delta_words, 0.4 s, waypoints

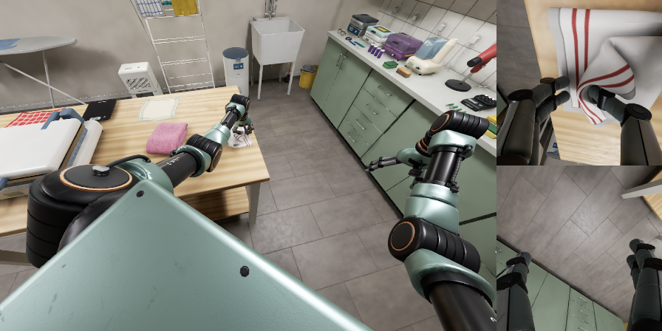R 519 519 313, 0 100 0, -85 0 53, 126, tips 0 -75 146, 12 74 147, -12 74 147. L -27 653 683, 4 96 27, -96 11 -25, 25, tips 0 22 145, 12 -20 147, -12 -20 147. Camera 681, 0 82 57, 100 0 0

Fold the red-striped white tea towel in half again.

R right 0 tipaway 0 L right 7 away 2 close 1t500500500i500500500m500500500
